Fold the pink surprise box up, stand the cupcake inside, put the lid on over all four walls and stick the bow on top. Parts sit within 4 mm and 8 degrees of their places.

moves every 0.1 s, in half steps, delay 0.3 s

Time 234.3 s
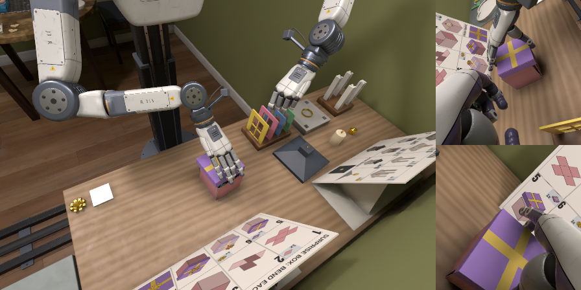C553 R508644343502600496564495423096t515500624i526638604m504622623r484637606l466614595e408599352 L553616376500600500570500571015t517475606i517432608m506456574r490460566l478461560e589515451

R504500495e504494492
hold
hold
R500500500501498502500
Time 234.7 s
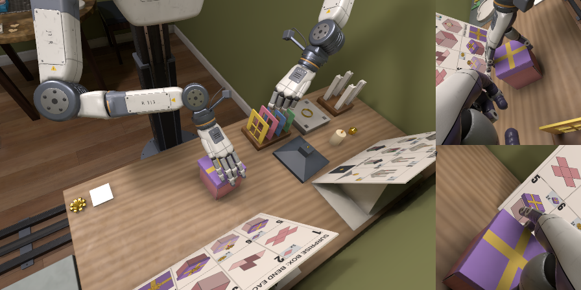C553 R509644341502600496564495423096t515500624i526638604m504622623r484637606l466614595e409598352 L553616376500600500570500571015t517475606i517432608m506456574r490460566l478461560e589515451

hold
R501502497504500502500
R501504497505500504500
R502506496508500504500
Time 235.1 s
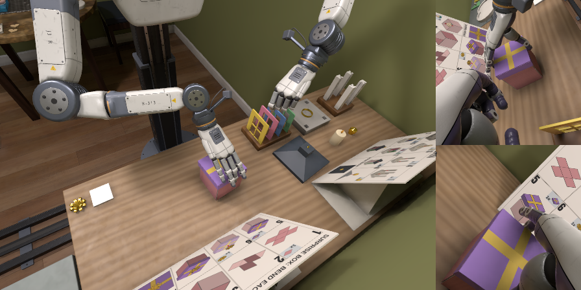C553 R509644341502600496564496424096t515500624i526638604m504622623r484637606l466614595e409597351 L553616376500600500570500571015t517475606i517432608m506456574r490460566l478461560e589515451

R502504499506500506500
R502504499506500506500
R501504497505500504500
R501504497505500504500
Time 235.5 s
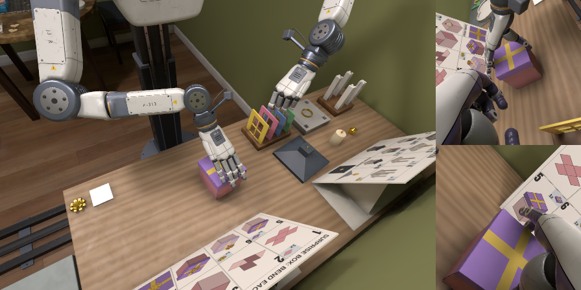C553 R509645340500600499565500424096t515500624i526638604m504622623r484637606l466614595e410597350 L553616376500600500570500571015t517475606i517432608m506456574r490460566l478461560e589515451

R501500497504500502500
hold
hold
hold
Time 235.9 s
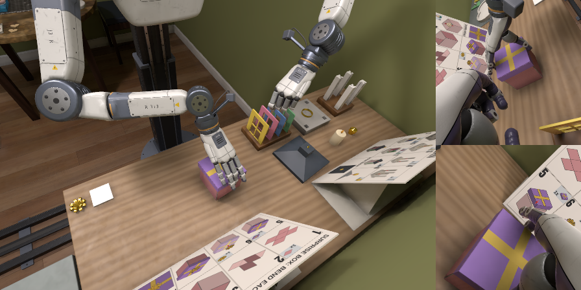C553 R509646340497600503565505424096t515500624i526638604m504622623r484637606l466614595e412597350 L553616376500600500570500571015t517475606i517432608m506456574r490460566l478461560e589515451

R500502500
R500504500
R501508502
R501508502
R501508502
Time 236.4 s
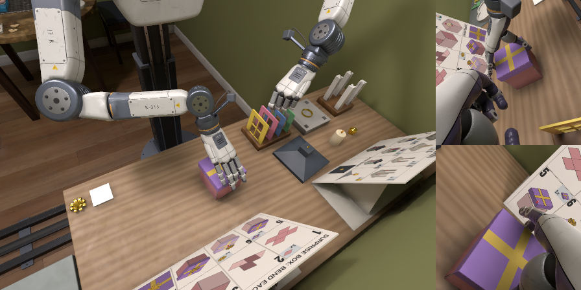C553 R510646340496600504565506424096t515500624i526638604m504622623r484637606l466614595e412596350 L553616376500600500570500571015t517475606i517432608m506456574r490460566l478461560e589515451

R501508502
R501508502
R501508502
R500506500
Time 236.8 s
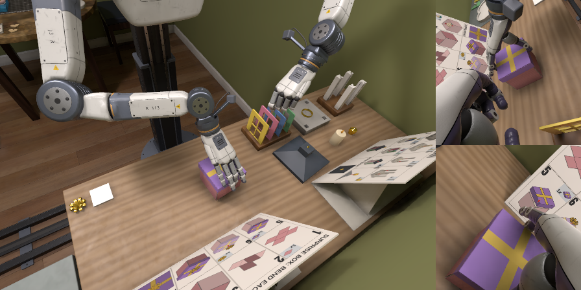C553 R510647340496600504564506424096t515500624i526638604m504622623r484637606l466614595e412597350 L553616376500600500570500571015t517475606i517432608m506456574r490460566l478461560e589515451

hold
R499504498
hold
hold
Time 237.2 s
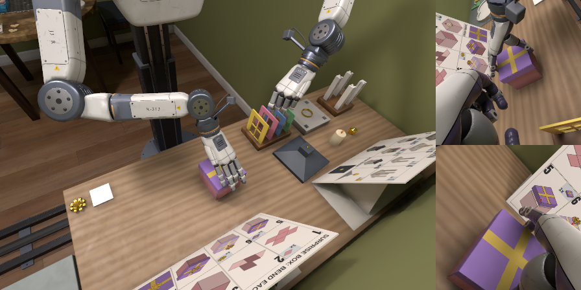C553 R510649340496600504565506424096t515500624i526638604m504622623r484637606l466614595e412597351 L553616376500600500570500571015t517475606i517432608m506456574r490460566l478461560e589515451

R498502501
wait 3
R500504500
hold
R500506500
R500508500
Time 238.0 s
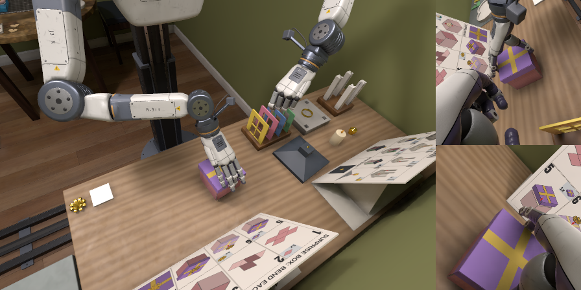C553 R510649340496600504565506424096t515500624i526638604m504622623r484637606l466614595e412597351 L553616376500600500570500571015t517475606i517432608m506456574r490460566l478461560e589515451

hold
hold
hold
R500502500
R500500500
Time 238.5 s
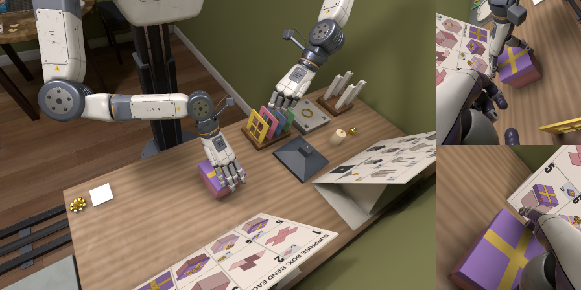C553 R510650340496600504565505424096t515500624i526638604m504622623r484637606l466614595e412598351 L553616376500600500570500571015t517475606i517432608m506456574r490460566l478461560e589515451

R500498500
R500496500
hold
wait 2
Rl499503497
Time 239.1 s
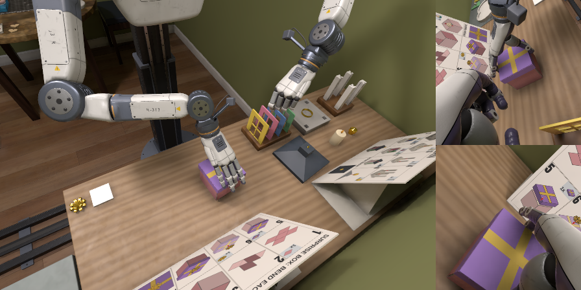C553 R510649340496600504565506424096t515500624i526638604m504622623r484637606l466614595e412598351 L553616376500600500570500571015t517475606i517432608m506456574r490460566l478461560e589515451

hold
R501500502l499503497
R501502502l499503497
R499506503
R498508501l499503497
R498508501
R499508498
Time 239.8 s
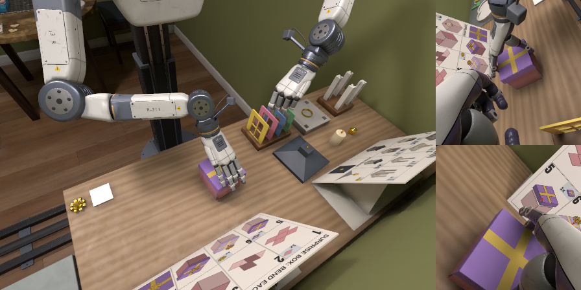C553 R510649341496600504565506424096t515500624i526638604m504622623r484637606l466615594e412598351 L553616376500600500570500571015t517475606i517432608m506456574r490460566l478461560e589515451

R499510498
R500510500
hold
hold
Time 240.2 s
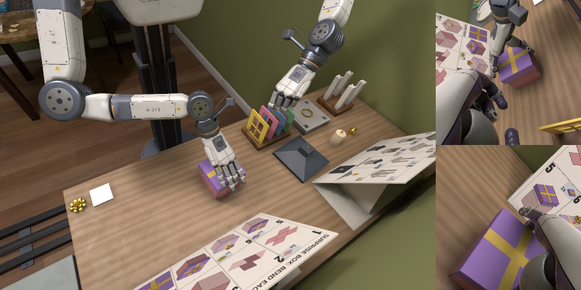C553 R510650341496600504565505424096t515500624i526638604m504623623r484637606l465616594e412598351 L553615376500600500570500571015t517475606i517432608m506456574r490460566l478461560e589515451

hold
Rt499500500m500513493l499503497
Rt499500500
Rt501500500m500513493l499503497
Rt501500500l499503497
Rm500503499l500502498
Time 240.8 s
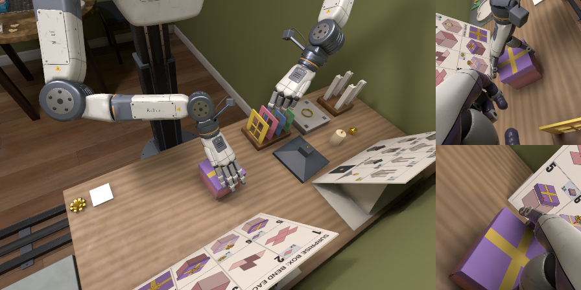C553 R510651341496600504565505424096t515499623i526638604m503626621r484637606l465617593e412598352 L553616376500600500570500571015t517475606i517432608m506456574r490460566l478461560e589515451

Rm500500501
Rm500499501
hold
hold
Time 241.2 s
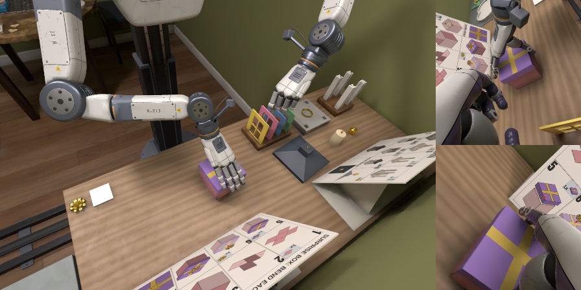C553 R510651341496600504565506424096t515499623i526638604m503639615r484637606l464620589e412598352 L553616376500600500570500571015t517475606i517432608m506456574r490460566l478461560e589515451

R498496501
R496492505
R496482505
R498474504
R500464500m501500500
R502460496e503484483
R503462491500496500500
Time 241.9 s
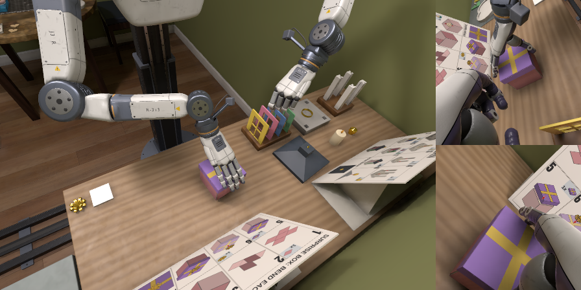C553 R509650341496600504565506424096t515499623i526638604m503638615r484637606l464620589e411598351 L553616376500600500570500571015t517475606i517432608m506456574r490460566l478461560e589515451

R506468484500490500500
R507476481500488500500
R506482480500488500500
R504492488
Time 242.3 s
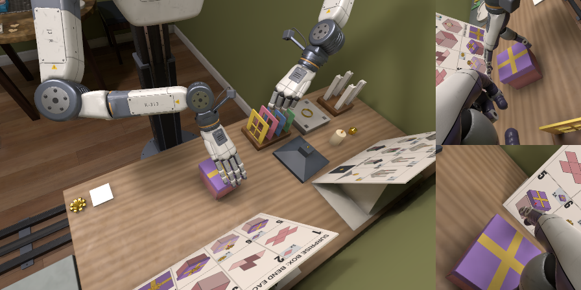C553 R510642341496600504565505424096t515499623i526638604m504638615r484637606l464620589e412595349 L553616376500600500570500571015t517475606i517432608m506456574r490460566l478461560e589515451

hold
hold
hold
Ri499498501m500499500
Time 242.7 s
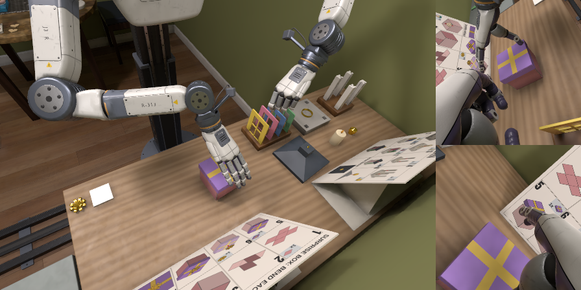C553 R510639337496600504570505429096t515499623i526638604m504638615r484637606l464620589e412593346 L553616376500600500570500571015t517475606i517432608m506456574r490460566l478461560e589515451

R500500500t499498501i496491508m499479508r500493505l500499501
Rt500494500i493481514m500435504r502456515l503478514
Rt500491499i492474516m501416475r505415494l510442512
Rt500491499i494478512m502436452r506419457l514425481
Rm502474459r503456447l509448459
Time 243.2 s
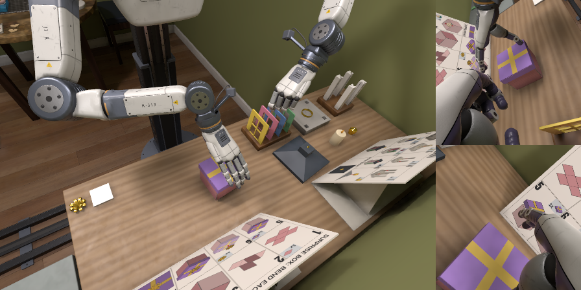C553 R511639337496600504570505429096t515498624i523632609m504622622r484631610l465619591e412593346 L553616376500600500570500571015t517475606i517432608m506456574r490460566l478461560e589515451

Rt503497500m501495481l504480461
Rt500499500m500499494l500497483
Rl501500495
Rm500500499r500500499l501500498
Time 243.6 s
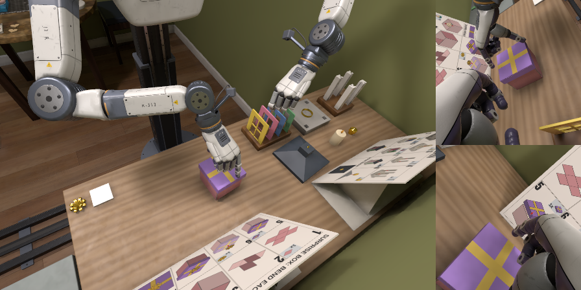C553 R511638337496600504570505429072t515488623i515607623m506544578r490540571l478540570e412593346 L553616376500600500570500571015t517475606i517432608m506456574r490460566l478461560e589515451

Rt500504501i500492502
R500502500499504498500t500509502i500489502l500500499
R499504498499508498500
R497506499498512497500t500506500i500495500
R497506499496512498500t500504500i500496500
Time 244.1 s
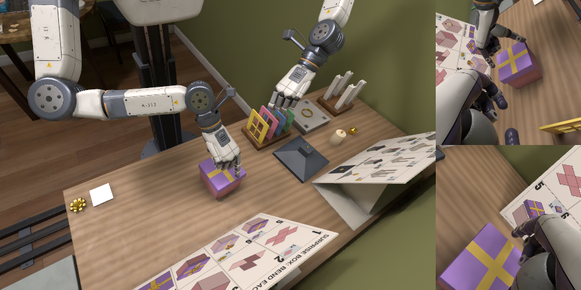C553 R511639337496600504570505429070t515489623i515604624m506544574r490540566l479539560e412593346 L553616376500600500570500571015t517475606i517432608m506456574r490460566l478461560e589515451

R498508501496512498500t500503500i500496500
R502506499496512498500t500504500i500495500
R501506497498514497500i500496500
R499504498498514497500t500503500i500496500
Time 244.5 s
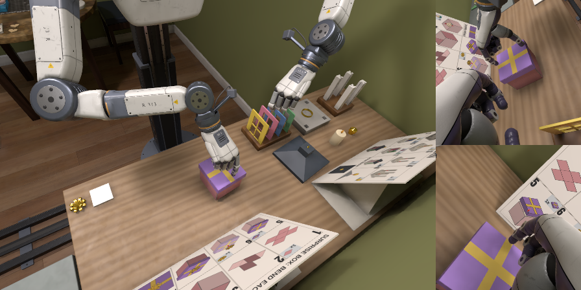C553 R510639337498600502566503425055t515498625i516593626m506544574r490540566l478539560e412594348 L553616376500600500570500571015t517475606i517432608m506456574r490460566l478461560e589515451

R498512501t499504500i499495500
R499518503
R501520502t500503500i500496500
R503514501t500503500i500496500
